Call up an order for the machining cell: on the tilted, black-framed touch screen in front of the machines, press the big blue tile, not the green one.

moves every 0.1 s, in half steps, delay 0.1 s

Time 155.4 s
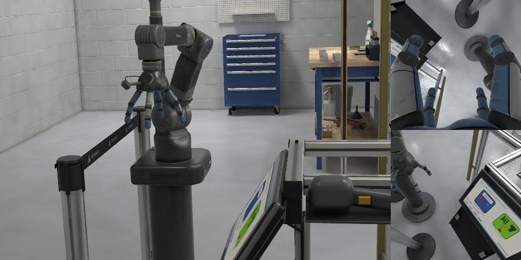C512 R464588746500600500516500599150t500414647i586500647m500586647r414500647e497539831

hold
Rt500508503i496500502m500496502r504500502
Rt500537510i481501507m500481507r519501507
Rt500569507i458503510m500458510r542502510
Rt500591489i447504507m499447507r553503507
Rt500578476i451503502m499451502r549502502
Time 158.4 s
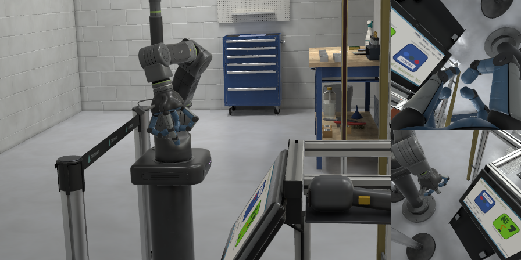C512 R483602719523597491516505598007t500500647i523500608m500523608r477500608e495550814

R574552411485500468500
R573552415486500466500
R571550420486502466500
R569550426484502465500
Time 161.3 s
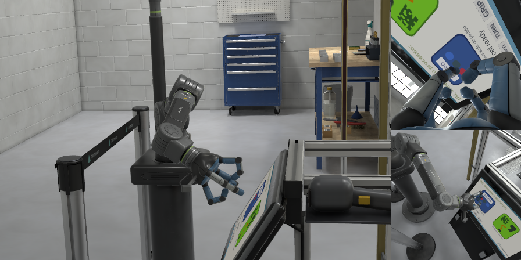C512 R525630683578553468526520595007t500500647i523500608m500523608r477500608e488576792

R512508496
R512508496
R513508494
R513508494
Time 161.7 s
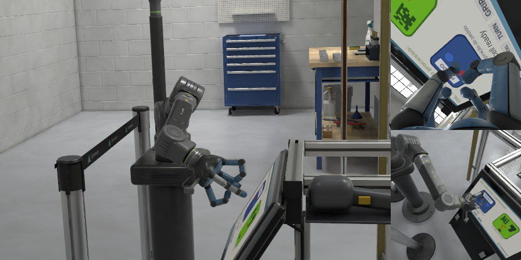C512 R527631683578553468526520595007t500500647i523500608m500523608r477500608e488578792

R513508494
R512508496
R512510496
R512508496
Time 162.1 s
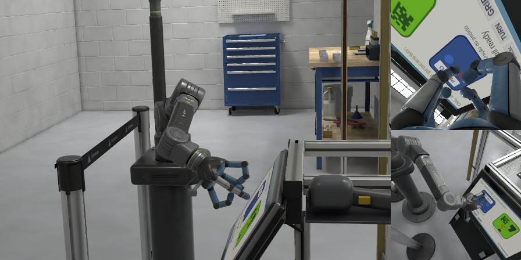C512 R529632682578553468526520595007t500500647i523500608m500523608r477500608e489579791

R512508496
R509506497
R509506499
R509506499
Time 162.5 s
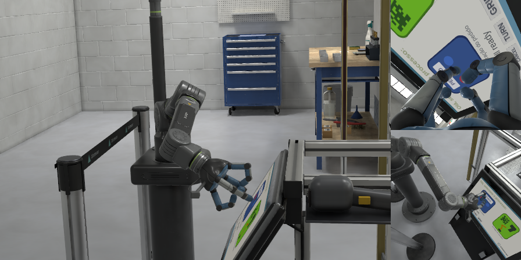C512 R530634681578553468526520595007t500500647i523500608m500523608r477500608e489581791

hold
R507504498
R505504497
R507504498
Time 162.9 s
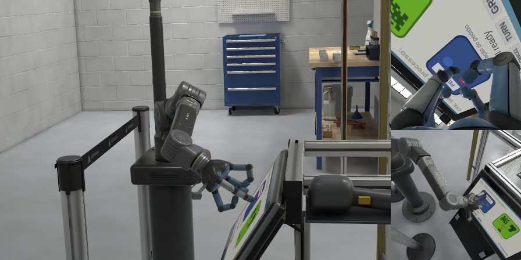C512 R531634681578553468526520595007t500500647i523500608m500523608r477500608e490582791

R500500500
Rt500499500
hold
Rt500499500
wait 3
R496498501
R487492502t500499501
R475484504
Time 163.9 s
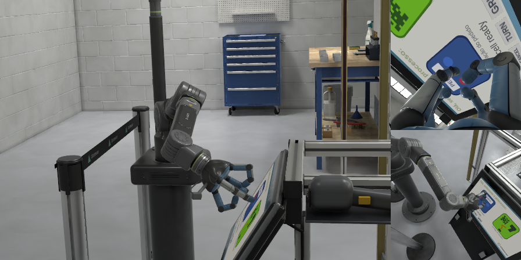C512 R531634681578553468526520595007t500500646i523500608m500523608r477500608e489581791

R462476506t500501500
R451468507t500501500
R441460508
R434456509
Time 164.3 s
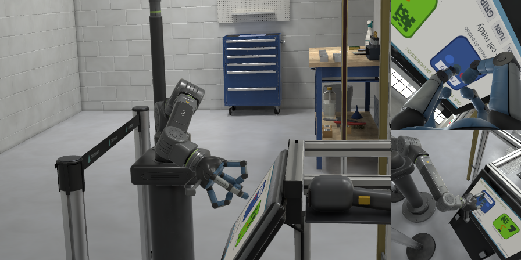C512 R526631682578553467526520595007t500500647i523500608m500523608r477500608e488579791

R429452512
R427450511
R425450511
R427454509
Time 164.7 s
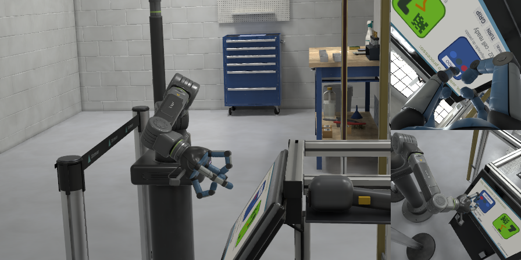C512 R514622684578553467526520594007t500500647i523500608m500523608r477500608e483573793

R432456509
R438460509
R446466509
R458474507
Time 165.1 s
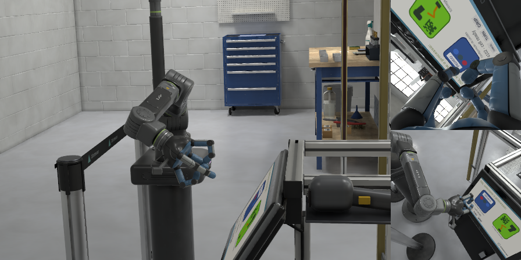C512 R504616685578553467526520595007t500500647i523500608m500523608r477500608e479571793

R471480505
hold
hold
hold
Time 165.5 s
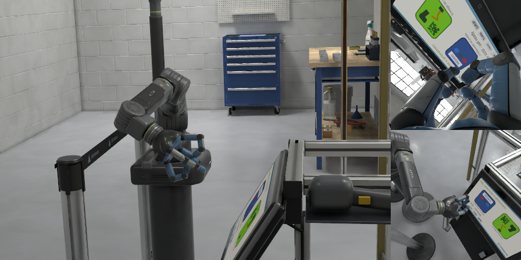C512 R498613686578553467526520595007t500500647i523500608m500523608r477500608e476570793

hold
Rt500499500i500500501r500500501
Rt500487504i503500511m500503511r497500511
Rt500462509i520500531m500520531r480500531
Rt500435505i546500538m500546538r454500538
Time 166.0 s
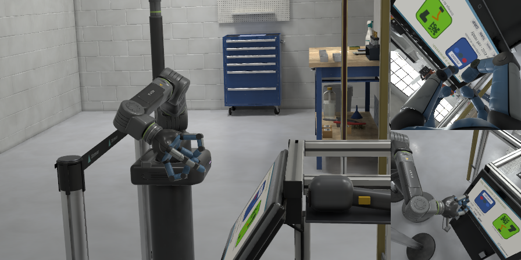C512 R498612686578553468526520595016t500493649i525500615m500525615r475500615e476570793

Rt500432496i556500526m500556526r444500526
Ri540500509m500541509r460500509
Rt500475493i522500499m500523499r478500499
Rt500490496i509500498
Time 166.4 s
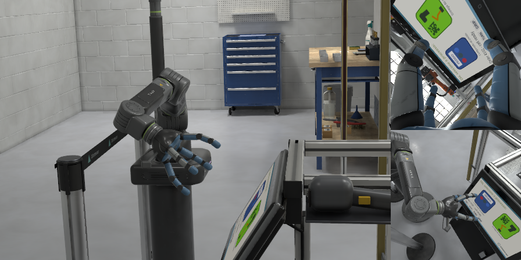C512 R498613686578553468526520595143t500421649i579500648m500580648r420500648e476570793

hold
hold
hold
hold
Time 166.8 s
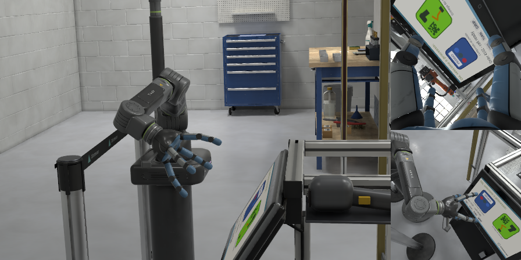C512 R498613686578553468526520595150t500414646i586500647m500586647r414500647e476570793

hold
hold
hold
hold
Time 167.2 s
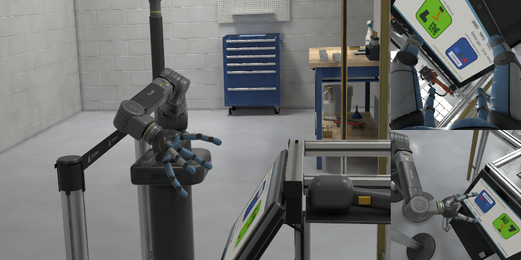C512 R498613686578553468526520595150t500414646i586500647m500586647r414500647e476570793

hold
hold
hold
hold
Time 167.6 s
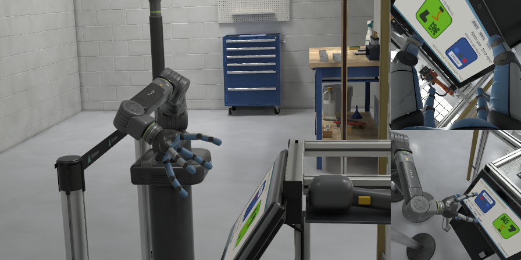C512 R498613686578553468526520595150t500414646i586500647m500586647r414500647e476570793

done
